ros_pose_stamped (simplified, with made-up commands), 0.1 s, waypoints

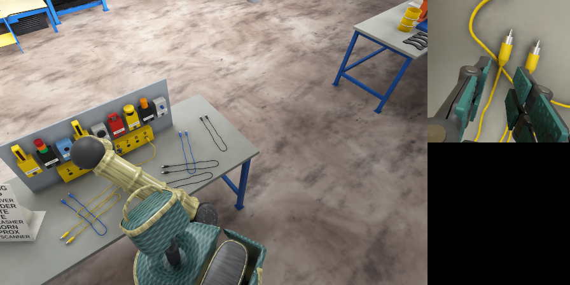R 681 -366 64, 0 0 -100, -97 25 0, 30. Base. Camera -204 239 1433, 27 -59 -76, -90 -43 1
pose: {position: {x: 0.6812, y: -0.3655, z: 0.0642}, orientation: {x: 0.613, y: -0.790, z: 0.002, w: 0.001}}
gripper: {position: 0.0298}
base: {forward: 0.0000, left: 0.0000, turn_left: 0.000}

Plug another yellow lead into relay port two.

pose: {position: {x: 0.6815, y: -0.3663, z: 0.0650}, orientation: {x: 0.619, y: -0.785, z: 0.002, w: 0.001}}
